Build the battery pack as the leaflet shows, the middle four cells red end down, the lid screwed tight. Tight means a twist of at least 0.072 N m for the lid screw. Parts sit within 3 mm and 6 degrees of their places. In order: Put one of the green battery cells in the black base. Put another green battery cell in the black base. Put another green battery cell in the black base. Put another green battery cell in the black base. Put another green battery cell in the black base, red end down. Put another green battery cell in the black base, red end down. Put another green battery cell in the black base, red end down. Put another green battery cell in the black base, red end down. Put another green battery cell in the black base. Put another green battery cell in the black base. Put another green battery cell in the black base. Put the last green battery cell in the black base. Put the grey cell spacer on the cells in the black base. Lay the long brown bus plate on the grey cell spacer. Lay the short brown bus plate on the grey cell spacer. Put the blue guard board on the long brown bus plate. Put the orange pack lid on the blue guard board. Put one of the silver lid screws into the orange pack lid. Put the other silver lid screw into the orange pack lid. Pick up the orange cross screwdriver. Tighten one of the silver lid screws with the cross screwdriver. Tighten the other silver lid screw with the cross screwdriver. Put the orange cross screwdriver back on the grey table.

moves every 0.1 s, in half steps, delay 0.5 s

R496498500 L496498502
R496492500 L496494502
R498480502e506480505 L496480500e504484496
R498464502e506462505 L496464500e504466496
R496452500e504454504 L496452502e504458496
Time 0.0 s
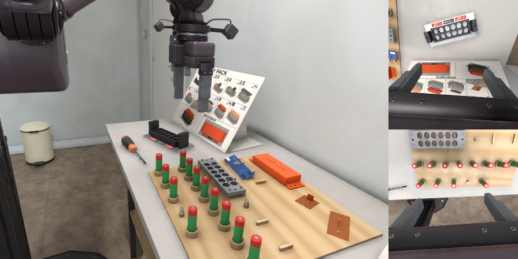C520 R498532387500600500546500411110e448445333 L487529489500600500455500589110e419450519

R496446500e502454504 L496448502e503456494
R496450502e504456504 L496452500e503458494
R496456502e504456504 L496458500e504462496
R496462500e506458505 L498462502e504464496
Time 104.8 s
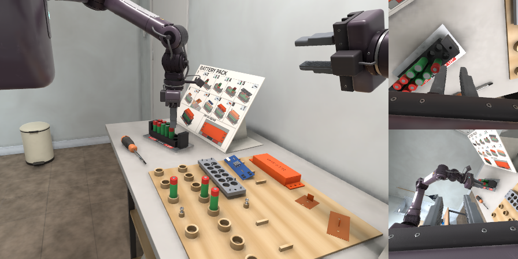C520 R549502374450508586541590515036e514476264 L484571459500600500500500400023e419467474

L511498372
L513498373
L511500374
L510500380
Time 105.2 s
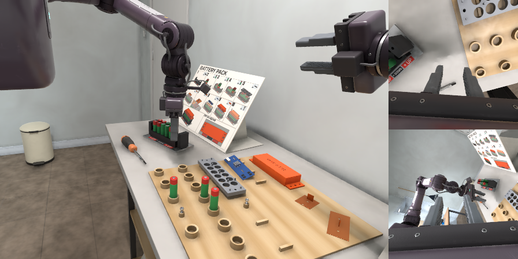C520 R549502373450508586541590515036e514476264 L487571431500600500500500400036e430469469

L508500404
L505498434
L502498466
hold
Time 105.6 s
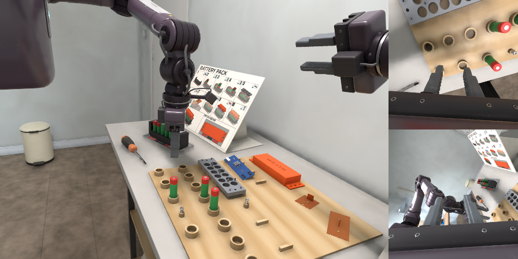C520 R549502373450508586541590515036e514476264 L490571402500600500500500400036e447472457

L496500502
hold
hold
L498498500
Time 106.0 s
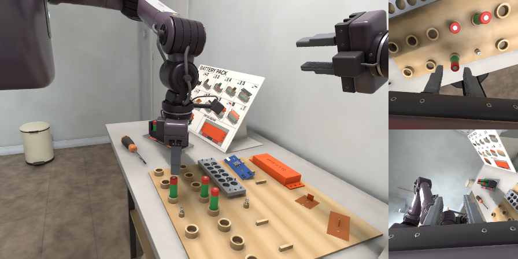C520 R549502373450508586541590515036e514476264 L492571383500600500500500400036e458475444

L498504500
L498520502
L498534502
L498536502
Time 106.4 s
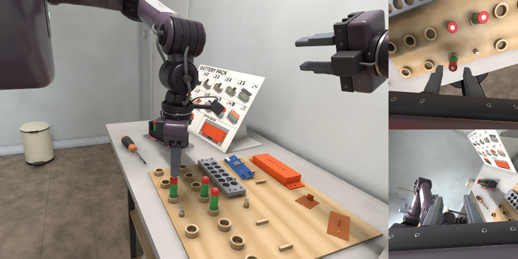C520 R549502374450508586541590515036e514476264 L491571383500600500501500400036e458475443

L498530502
L498514502
L496502500
hold
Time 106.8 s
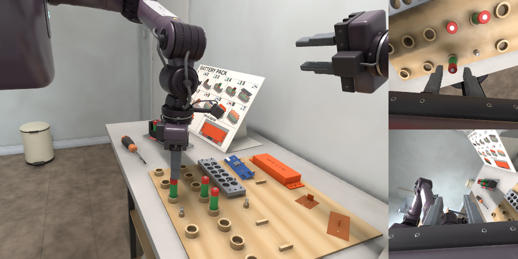C520 R549502373450508586541590515036e514476264 L492575383500600500500500400036e459477442

L496498502500500500464
hold
hold
L498500500
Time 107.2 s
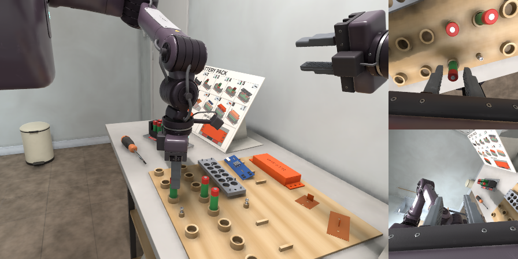C520 R549502373450508586541590515036e514476264 L492580383500600500500500400036e459480441

hold
hold
hold
hold
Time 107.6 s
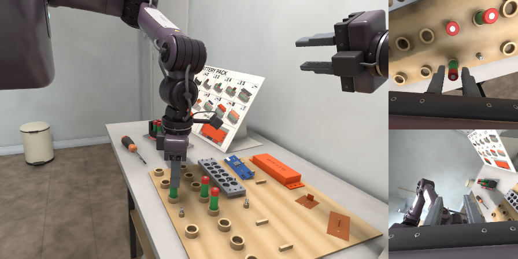C520 R549502373450508586541590515036e514476264 L492580383500600500500500400022e459480441

L498476500
L498446500
L498414504e499428508
L495396514e493388507
L493412550500500500500e471404529
L491442592
